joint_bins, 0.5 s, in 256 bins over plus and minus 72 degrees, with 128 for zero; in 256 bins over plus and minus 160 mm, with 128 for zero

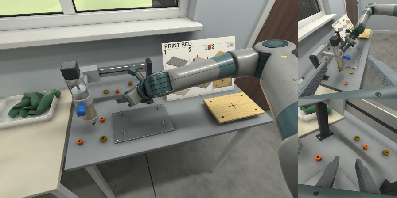R joints 90 37 -104 123 37 -52 -113, 638 -22 109, 59 47 -66, 64 -77 3, 43. L joints 23 66 30 129 -55 83 -10, 402 311 391, 37 -82 -44, -91 -41 0, 110. Torso joints 604. Base. Head -14 44. Camera 134 -18 573, 70 -17 -70, -24 -97 0

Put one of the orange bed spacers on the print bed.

127 121 117 118 137 160 102 86 128 128 128 128 128 128 128 219 128 128 128 128 128 128
